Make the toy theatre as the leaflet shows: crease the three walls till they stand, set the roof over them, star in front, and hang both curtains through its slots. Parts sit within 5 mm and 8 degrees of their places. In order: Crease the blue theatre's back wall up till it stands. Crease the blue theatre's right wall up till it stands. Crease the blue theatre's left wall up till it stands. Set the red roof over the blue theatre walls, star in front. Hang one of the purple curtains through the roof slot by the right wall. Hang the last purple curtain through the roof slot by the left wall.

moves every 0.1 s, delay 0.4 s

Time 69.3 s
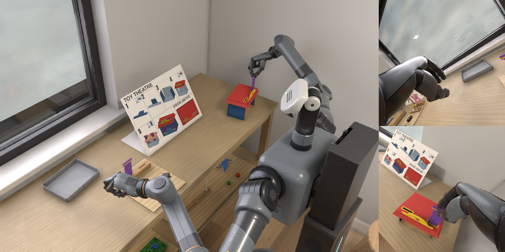C538 R589744683480596479410490542000t517540623i524554625m506553624r486543556e648726604 L437748482445581519577558473025t517474624i525433624m506433624r487460567e524733386

R500518500
R500512500
R500506500t503521491i499487494m500490495
R500503500t501507498i500495499m500497499
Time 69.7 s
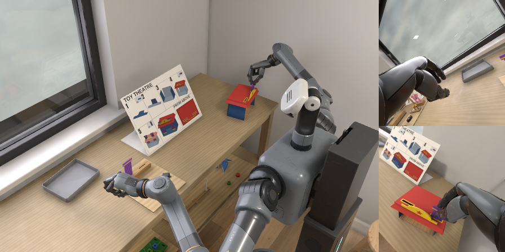C538 R589756683480596479410490542000t517540623i524554625m506553624r486543556e649731603 L437748482445581519577558473025t517474624i525433624m506433624r487460567e524733386

Rt500499500i500501500m500501500
Rt500499500i500501500
Rt500499499i500502499m500502499
Rt500498500i500502500m500502500
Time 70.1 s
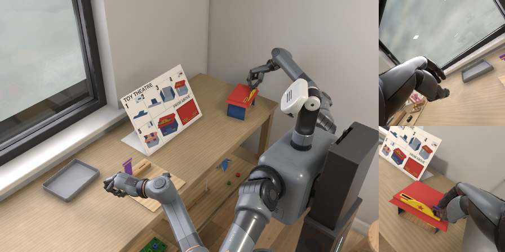C538 R589762683480596479410490542000t517540623i524554625m506553624r486543556e649733602 L437748482445581519577558473025t517474624i525433624m506433624r487460567e524733386

Rt500497500i500504500m500504500
Rt500496500m500503500
Ri500502500
Rt500499500
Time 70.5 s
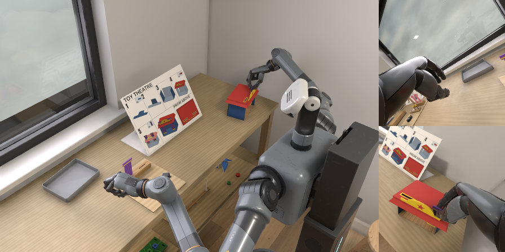C538 R589762683480596479410490542001t517537623i524556625m506555624r486543556e649733602 L437748482445581519577558473025t517474624i525433624m506433624r487460567e524733386

hold
R501497500
R500492500
R499481499r500499502
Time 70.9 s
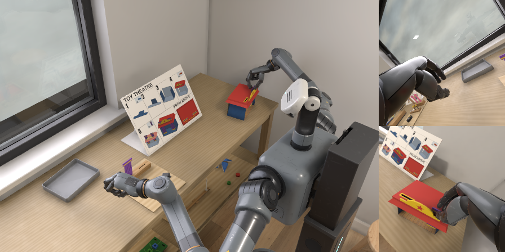C538 R589762683480596479410490542008t517534623i525559625m506558624r486543556e649733602 L437748482445581519577558473025t517474624i525433624m506433624r487460567e524733386

R496473496t500497500i500504500m500504500r500499505
R483478484t500492501i501509500m500509501r500499505
R469489470500501500500r500499505e517504493
R462496463500502500500m500505500r500499505e518506492
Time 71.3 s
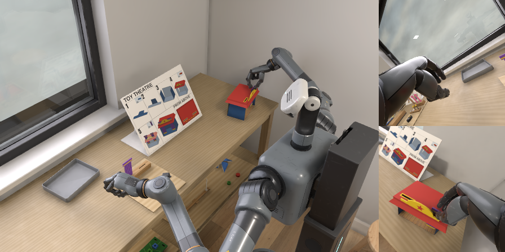C538 R589761683480596479410490542008t517534623i525559625m506558624r486543556e649733602 L437748482445581519577558473025t517474624i525433624m506433624r487460567e524733386

R460498461500502500500r500499504e513507493
R459500462499502500500t500499500r500499503e506506496
R459501462
R459500462500501500500
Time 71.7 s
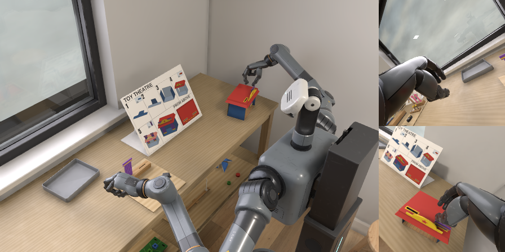C538 R582752676480596480410490543022t517528624i525567625m506566625r487542562e653732601 L437748482445581519577558473025t517474624i525433624m506433624r487460567e524733386

R460500462500502500500
R460499462
R463499465500501500500
R476499478
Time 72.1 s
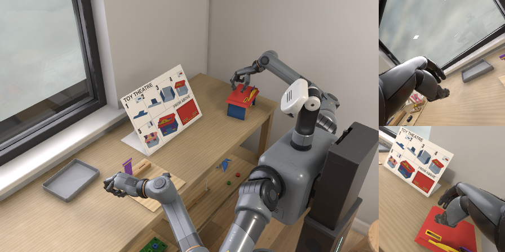C538 R564752660480596480411491545025t517526624i525568625m506568624r487540566e656734599 L437748482445581519577558473025t517474624i525433624m506433624r487460567e524733386

hold
R500500500
hold
hold
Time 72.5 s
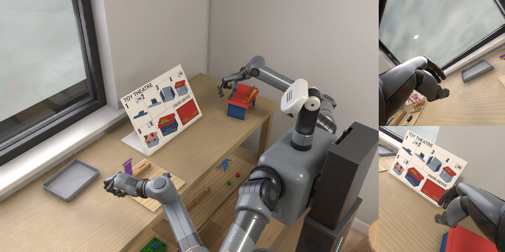C538 R547752643480596480412492547026t517526624i525568625m506568624r487540566e653736600 L437748482445581519577558473025t517474624i525433624m506433624r487460567e524733386

hold
R483500484500501500500
R466500469499502500500
R459500462500502499500
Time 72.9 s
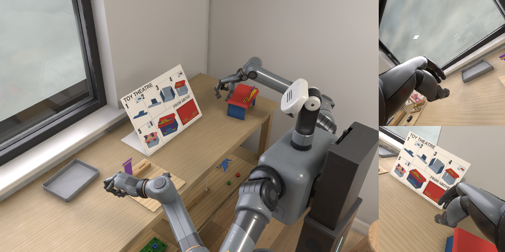C538 R545752642480596480412492547026t517526624i525568625m506568624r487540566e652737600 L437748482445581519577558473025t517474624i525433624m506433624r487460567e524733386

R459500461500502499500
R459499461
R460499462500501500500
R460500463500502500500
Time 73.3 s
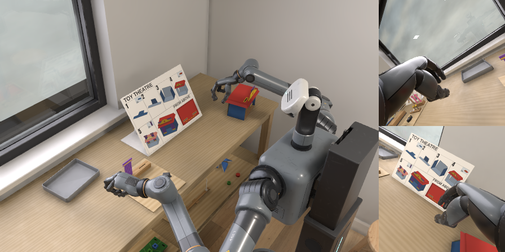C538 R538752635480596480413492549026t517526624i525568625m506568624r487540566e648738601 L437748482445581519577558473025t517474624i525433624m506433624r487460567e523733386

R459500462500502500500
R459500462
R460500462500501500500
R460500462500502500500
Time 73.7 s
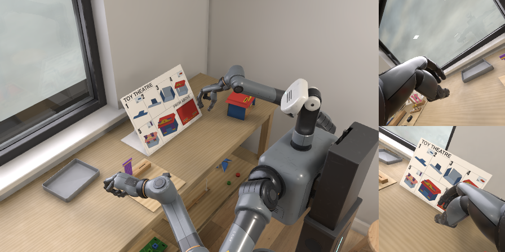C538 R520752619481596480414493551026t517526624i525568625m506568624r487540566e635740603 L437748482445581519577558473025t517474624i525433624m506433624r487460567e524733386

R460499462500502500500
R460499462
R460500462500501500500
R460500462500502500500e458493484
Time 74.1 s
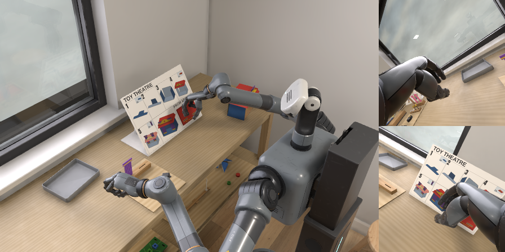C538 R503752602481596481415494553026t517526624i525568625m506568624r487540566e617742602 L437748482445581519577558473025t517474624i525433624m506433624r487460567e524733386

R460500462500502500500e459490482
R460500462
R460500462500501500500
R460500462500502500500
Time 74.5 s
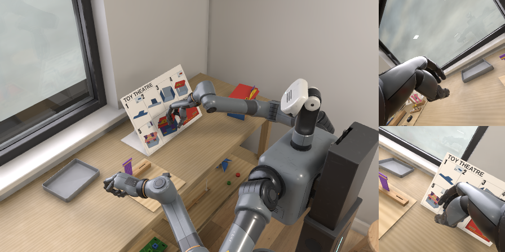C538 R485752586481596481416494555026t517526624i525568625m506568624r487540566e598742597 L437748482445581519577558473025t517474624i525433624m506433624r487460567e523733386

R459500462
R459500462500501500500
R460500462500502500500
R460500463
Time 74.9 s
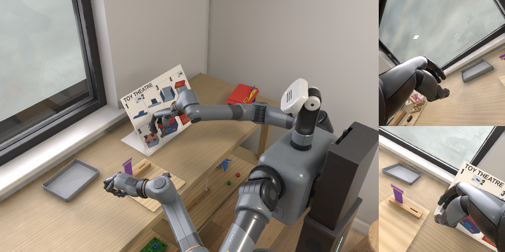C538 R468752570481596481418495556026t517526624i525568625m506568624r487540566e580738588 L437748482445581519577558473025t517474624i525433624m506433624r487460567e524733386

R462502464e472474454
R473508474500501501500e483478467
R485514487e491489481
R494511497e498497494
